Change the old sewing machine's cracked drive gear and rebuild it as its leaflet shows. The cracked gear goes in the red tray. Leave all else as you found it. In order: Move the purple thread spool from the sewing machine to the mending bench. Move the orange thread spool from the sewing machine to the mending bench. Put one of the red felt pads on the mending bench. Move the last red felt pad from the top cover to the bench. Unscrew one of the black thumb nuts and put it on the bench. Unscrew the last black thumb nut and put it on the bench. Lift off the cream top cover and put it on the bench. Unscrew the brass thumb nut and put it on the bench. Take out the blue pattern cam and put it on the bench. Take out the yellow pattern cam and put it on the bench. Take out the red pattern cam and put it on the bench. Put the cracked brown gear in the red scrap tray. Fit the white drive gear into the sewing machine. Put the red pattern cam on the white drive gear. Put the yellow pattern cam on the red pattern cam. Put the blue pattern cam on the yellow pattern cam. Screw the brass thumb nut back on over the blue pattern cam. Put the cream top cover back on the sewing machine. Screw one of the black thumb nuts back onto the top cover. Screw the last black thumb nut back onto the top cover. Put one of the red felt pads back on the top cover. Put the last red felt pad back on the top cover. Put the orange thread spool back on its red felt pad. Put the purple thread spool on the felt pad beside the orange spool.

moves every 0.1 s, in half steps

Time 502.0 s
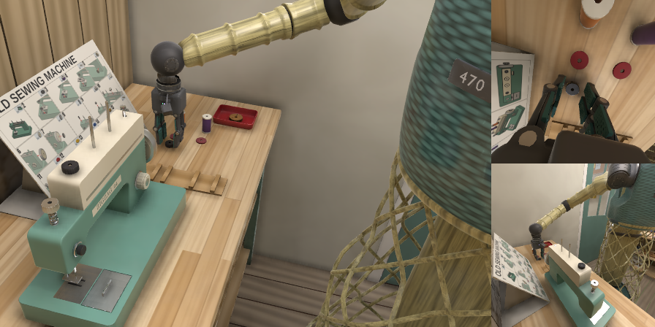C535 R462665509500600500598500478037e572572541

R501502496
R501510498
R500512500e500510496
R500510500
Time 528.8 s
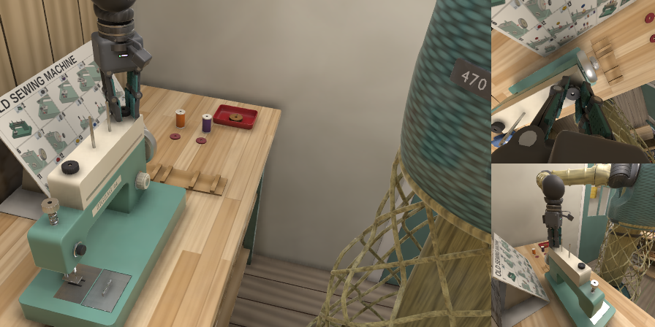C535 R449606442500600500590500544022e514524540

R502500501500600500500
R502502501499600502500
R502502501499600502500
R502502501500600500500
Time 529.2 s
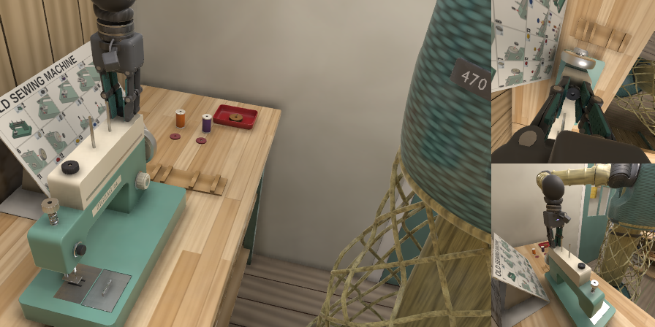C535 R449606442500600500595500470022e514524540

R502502501500600500500
R502502501500600500500
R503500499500602500500
R503500499502602501500
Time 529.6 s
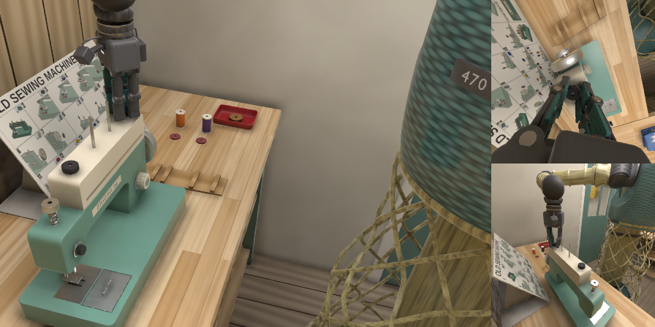C535 R449606442500600500548500412022e514524540

R503500499502600501500
R503500499502600501500
R503500499500600500500
R503500499502600501500
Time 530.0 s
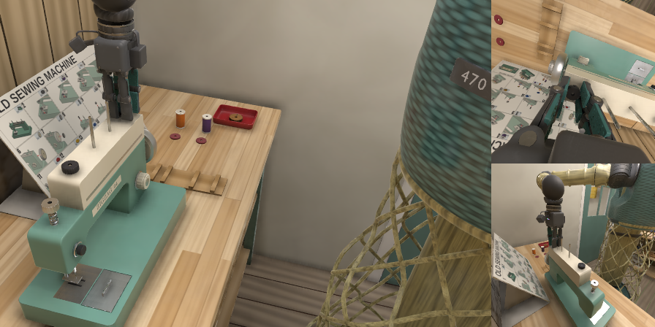C535 R449606442500600500473500404022e515525540

R503500499502600501500
R503500499500600500500
R503500499500600500500
R503500499500598500500
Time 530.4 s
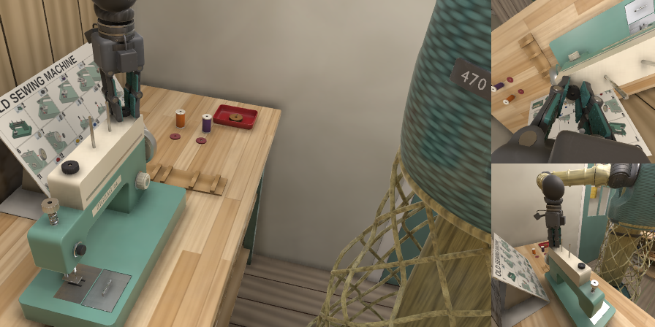C535 R449606442500600500413500450022e515525540

R501500498500600500500
R501500498500600500500
R501500498500572500500
R501500498500532500500
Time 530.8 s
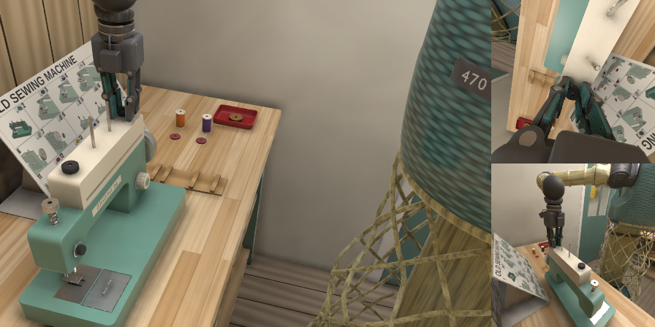C535 R449607442500600500401500516022e515525540

hold
hold
R501500498500500500515
R501500498500500500513
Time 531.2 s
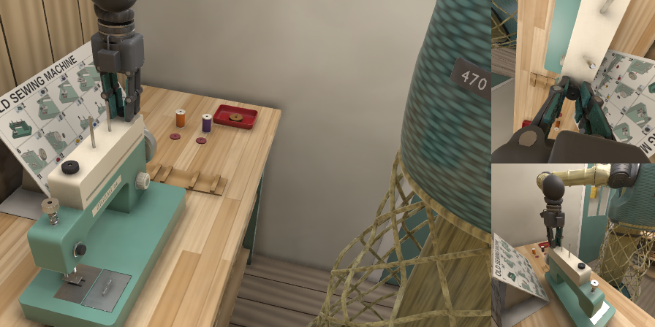C535 R449607442500600500402500519031e515525540

hold
hold
R502498501500490500500
R500498500500454500500
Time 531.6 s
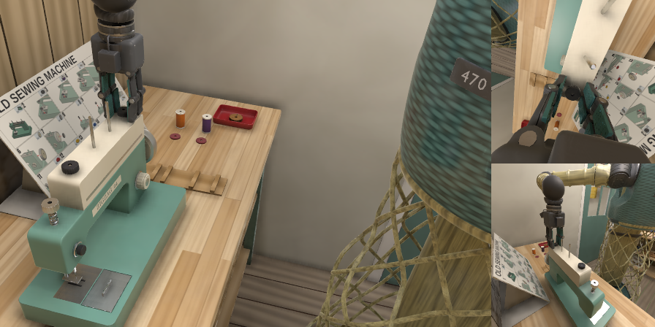C535 R449607442500600500401500516035e515525540

R501498498500418500500
R501498498500404500500
R501500498500402500500
R502500501500402500500
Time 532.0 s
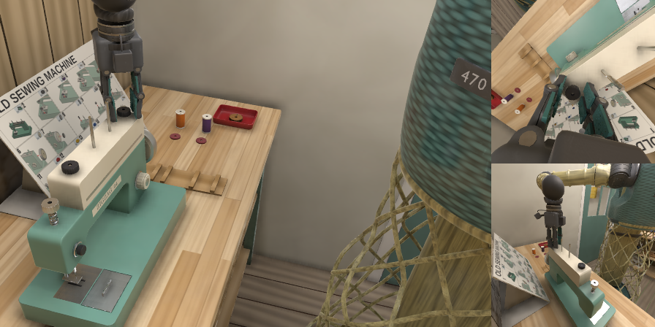C535 R449607442500600500413500450035e515525540

R502500501502404501500
R501500498500402500500
R501498496500402500500
R501498498500404500500
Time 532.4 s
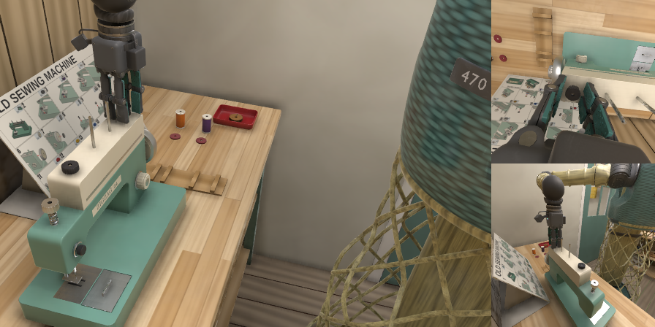C535 R449607442500600500471500404035e514525540

R501498498500402500500
R501498498500402500500
R501500498500402500500
R500500500500402500500
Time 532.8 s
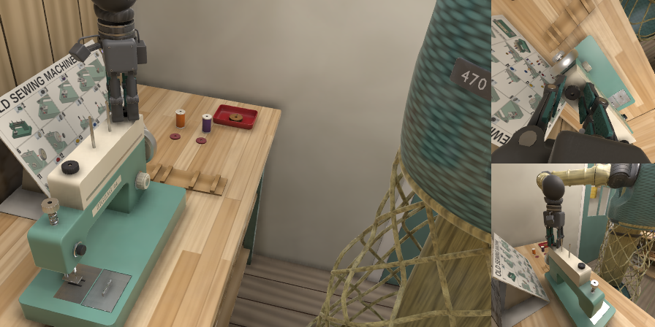C535 R449607442500600500544500410035e514525540

R500500500500402500500
R503500499500404500500
R501500498500402500500
R500498500500402500500
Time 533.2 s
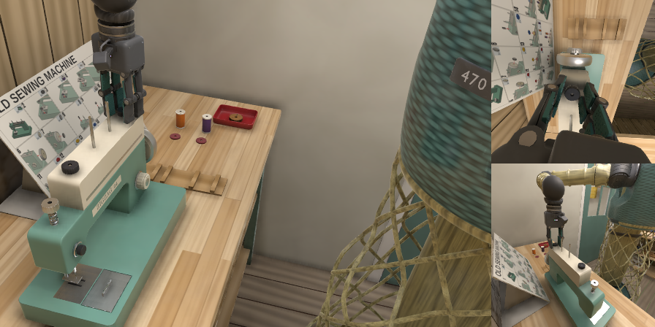C535 R449607442500600500594500465035e514524540

R500498500500404500500
R503498499500402500500
R501500498500402500500
R500500500500402500500
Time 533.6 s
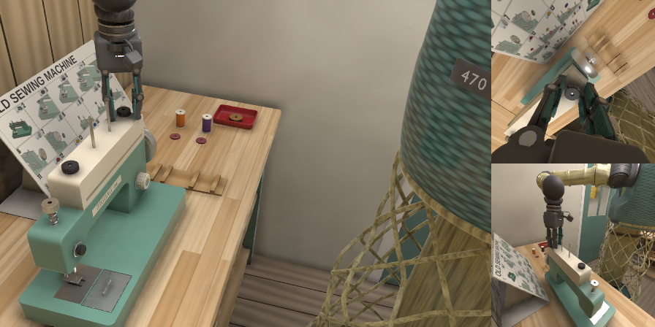C535 R449607442500600500592500539035e514524540

R500500500502404501500
R503498499502402501500
R503498499500402500500
R501500498500402500500
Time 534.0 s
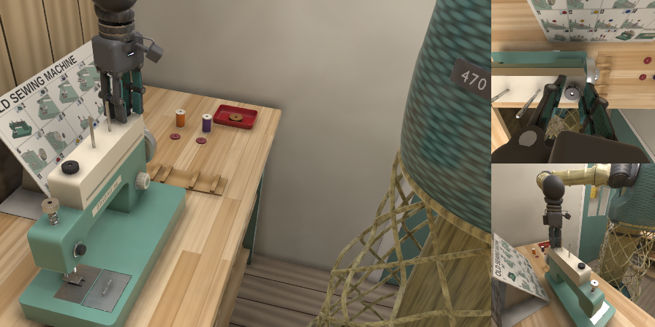C535 R449607442500600500541500591035e515524540

R501500498500402500500
R501498498500402500500
R500498500500402500500
R501498498500402500500
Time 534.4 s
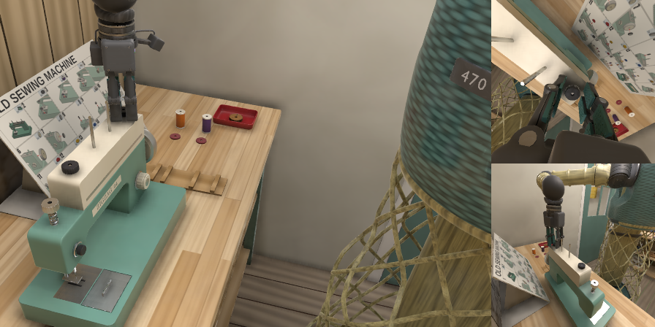C535 R449607442500600500467500594035e515524540

R501500498500412500500
R501500498502448501500
hold
hold
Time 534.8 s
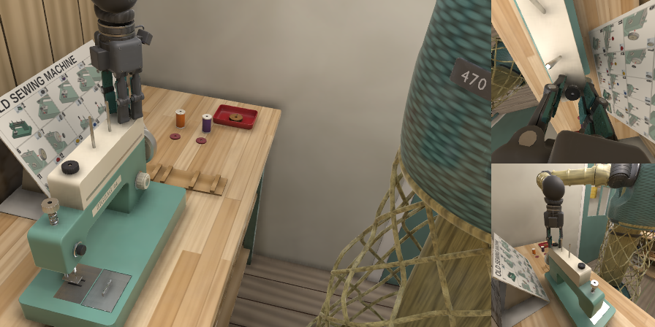C535 R449607442500600500431500573035e514524540

hold
R501498498
R501496498500500500477
hold
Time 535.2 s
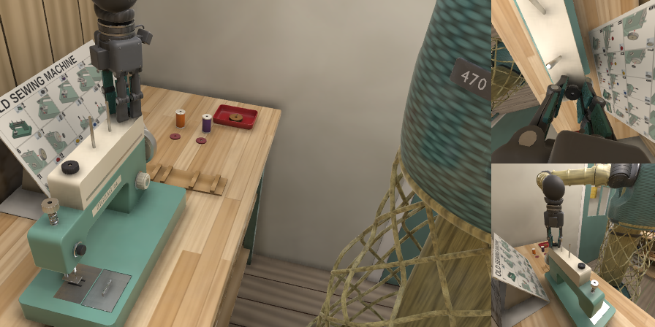C535 R449606442500600500432500573024e514524540

hold
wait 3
R501500498
R501500498498508499500
R501500498498544499500
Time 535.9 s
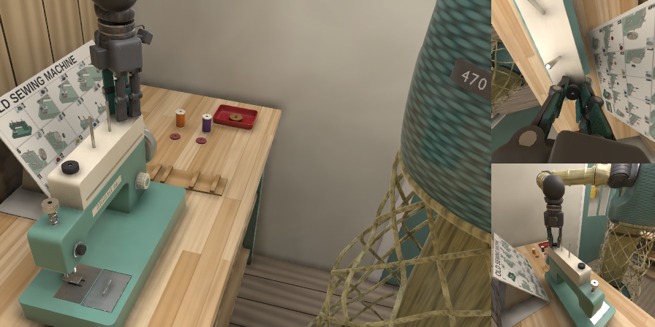C535 R449606442499600500433500575024e514524540

R501500498500580500500
R501500498501596498500
R501500498500600500500
R501500498500600500500
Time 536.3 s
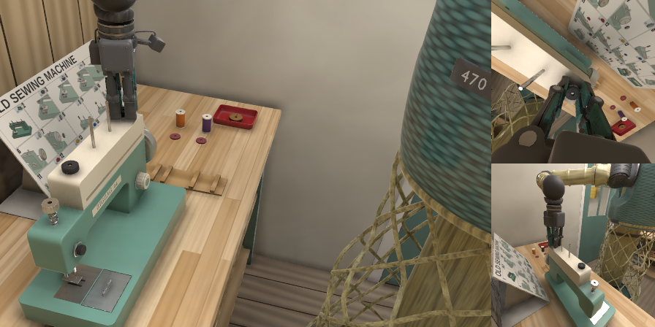C535 R449606442500600500496500600023e514524540

R502500501500600500500e500494500
R502500501500600500500
R502500501500600500500
R503500499500600500500
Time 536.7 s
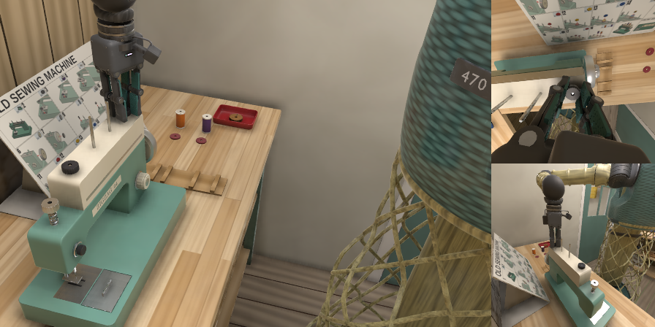C535 R449606442500600500566500575023e514523540

R503500499500600500500
R503500499500600500500
R503500499500600500500
R503500499500600500500
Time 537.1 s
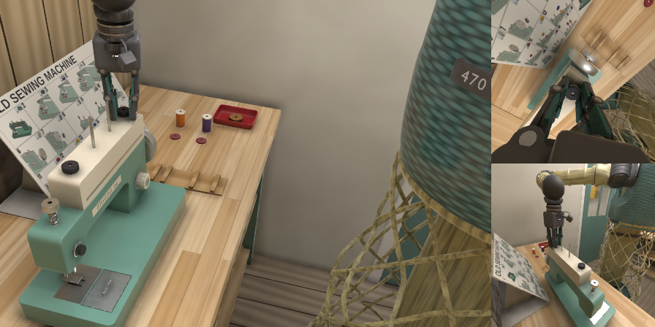C535 R449606442500600500600500507023e514524540

R503500499500600500500
R503500499500600500500
R503500499500598500500
R503500499500600500500
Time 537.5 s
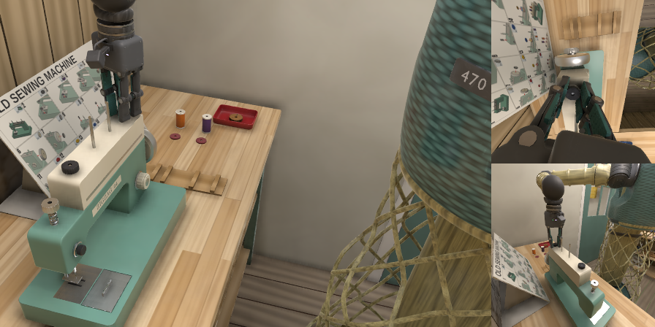C535 R449607442500600500577500436023e514524540

R503500499500600500500
R501500498500600500500
R501500498500600500500
R500500500500600500500
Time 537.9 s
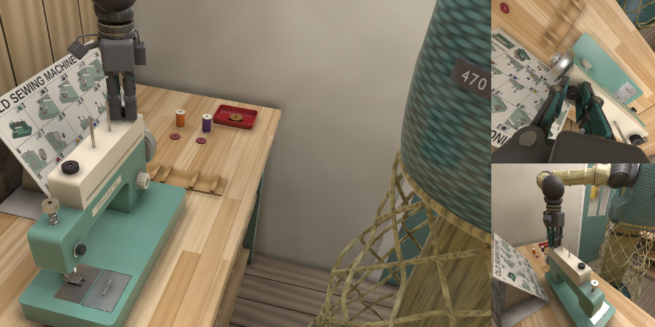C535 R449607442500600500511500401023e514524540

R500500500500600500500
R502500501500600500500
R502500501500600500500
R502500501500600500500
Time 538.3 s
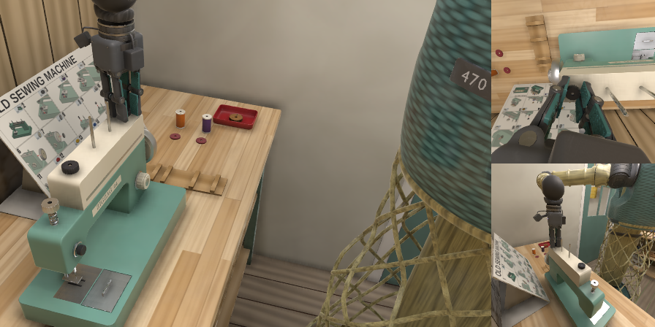C535 R449607442500600500438500421023e515525540

R502500501500600500500
R502500501500600500500
R503500499500598500500
R503500499501598498500
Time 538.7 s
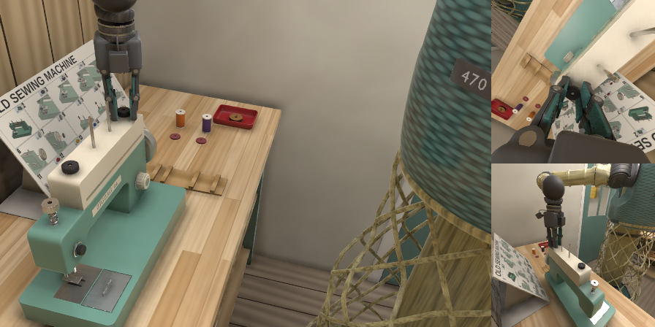C535 R449607442500600500401500485023e515525540

R503500499501574498500
R503500499500534500500
hold
hold
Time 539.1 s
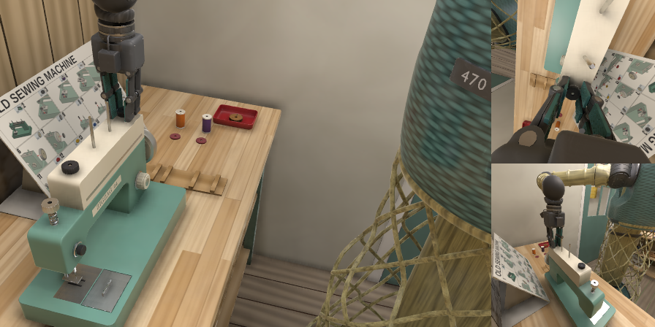C535 R449607442500600500402500520023e515525540

R503500499501498498515
R503500499500498500511
R500500500500500500500
R500498500
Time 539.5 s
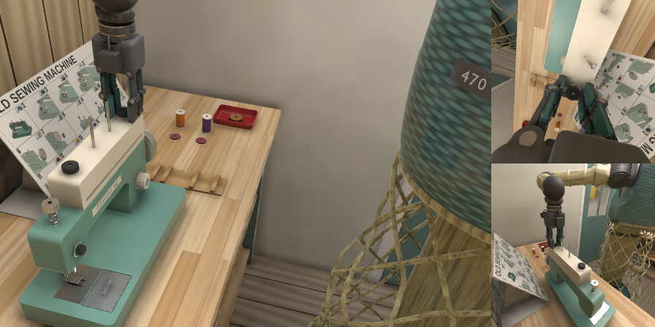C535 R449607442500600500402500520035e515525540

R501498498500490500500
R501498498500454500500
R501500498500418500500
R501500498500404500500
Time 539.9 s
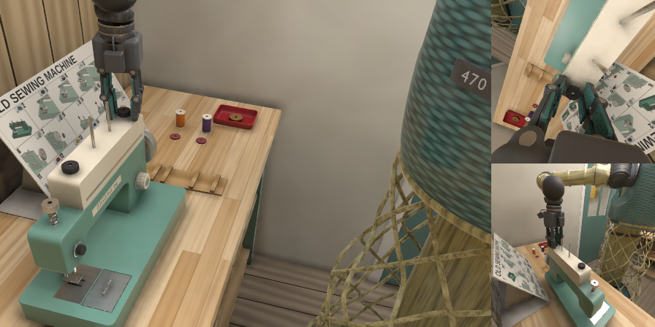C535 R449607442500600500401500486034e515525540

R501498498500402500500
R500498500500402500500
R500498500500402500500
R501500498500402500500
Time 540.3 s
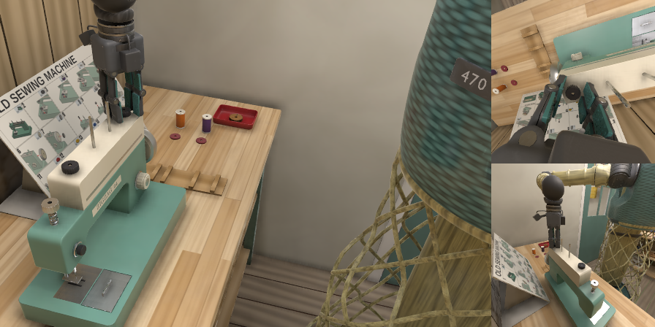C535 R449607442500600500437500422034e515525540

R501500498500402500500
R500500500500402500500
R502498501500402500500
R503498499500402500500
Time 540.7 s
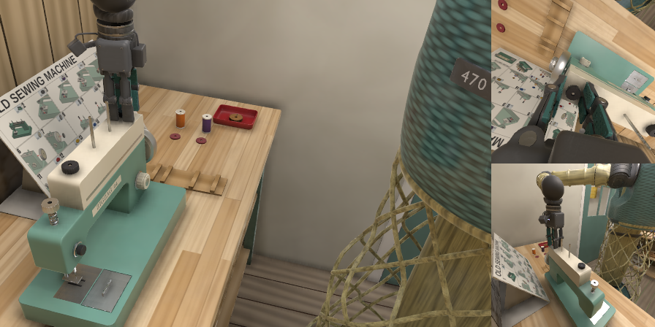C535 R449607442500600500508500400034e514525540

R501498498500402500500
R499498497500402500500
R501498498500402500500
R501498498499402502500
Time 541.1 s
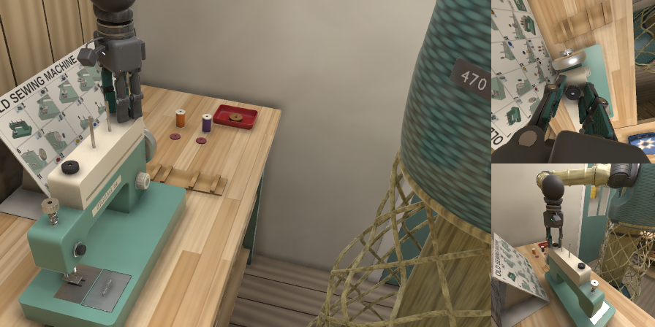C535 R449607442500600500574500433034e514524540

R501500498499404502500
R503500499500404500500
R501500498501402498500
R500498500500402500500
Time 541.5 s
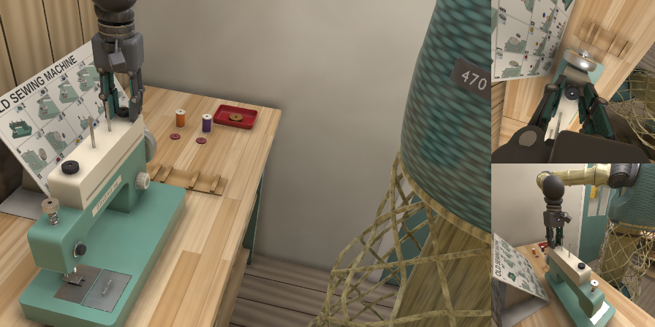C535 R449607442500600500600500502034e514524540

R500498500500402500500
R503500499500402500500
R503500499500402500500
R501500498500402500500
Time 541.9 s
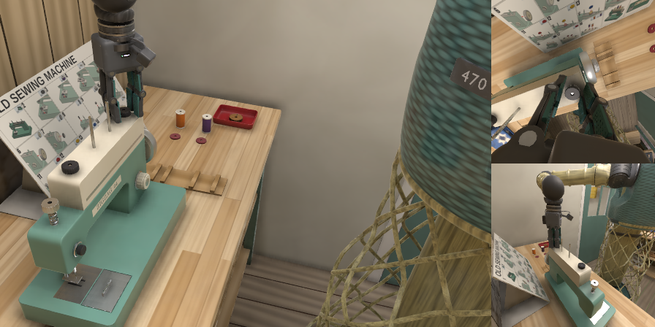C535 R449607442500600500572500570034e514524540

R501498498500404500500
R500498500500402500500
R500500500500402500500
R501500498500402500500
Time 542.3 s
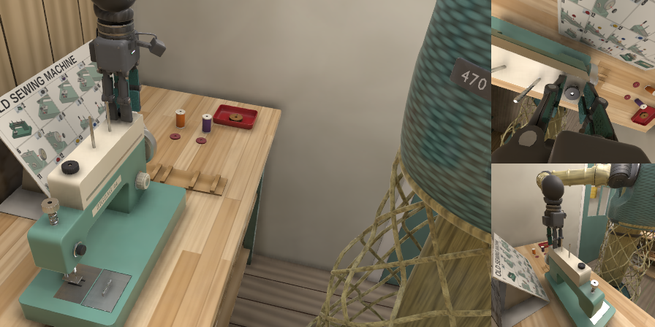C535 R449607442500600500505500600034e514524540

R501500498500402500500
R503498499499402502500
R503498499499412502500
R501498498502448501500
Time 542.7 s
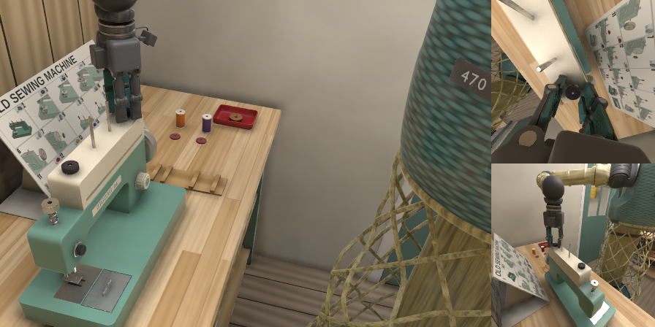C535 R450607442500600499437500578034e515524540

hold
R501500498500498500500
hold
hold
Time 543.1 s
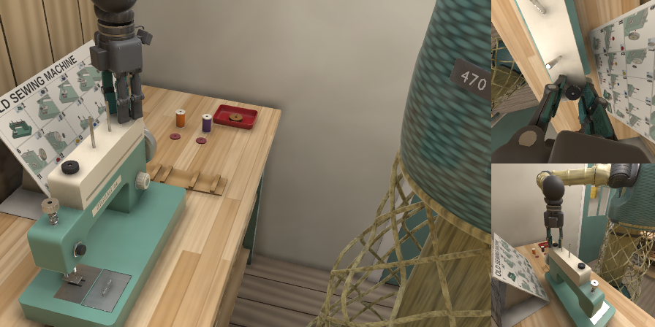C535 R449607442500600500432500573034e514524540

R501498498500500500477
hold
hold
hold
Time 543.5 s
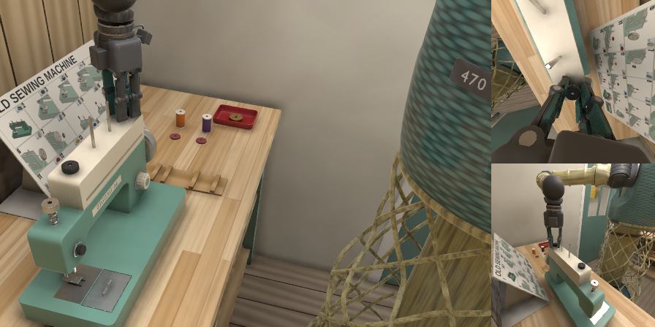C535 R449607442500600500431500573023e514524540

hold
hold
hold
R503500499500508500500
R503500499500544500500
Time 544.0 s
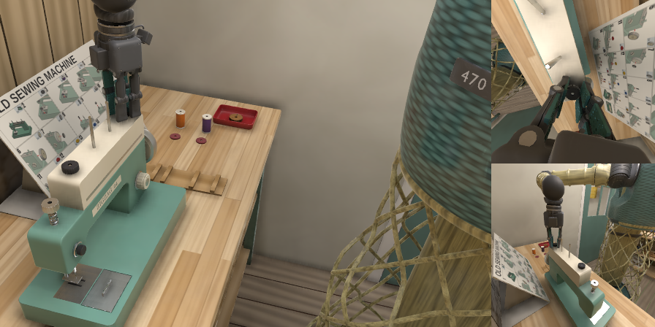C535 R449607442500600500433500574023e514524540

R503502499500580500500
R503502499500596500500
R503502499500600500500
R503502499500600500500
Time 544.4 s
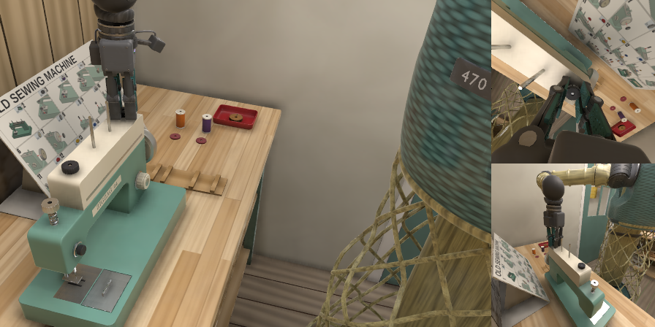C535 R449607442500600500494500600023e514524540

R503502499500602500500
R503502499500600500500e496494499
R503502499500600500500
R502502501500600500500
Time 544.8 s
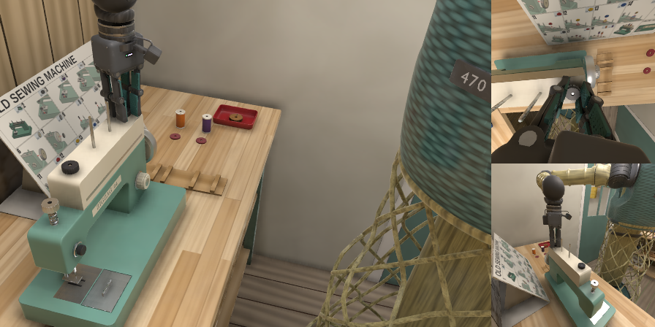C535 R449607442500600500565500576023e514524540

R502500501500600500500
R503500499500600500500
R503502499500600500500
R503502499500600500500
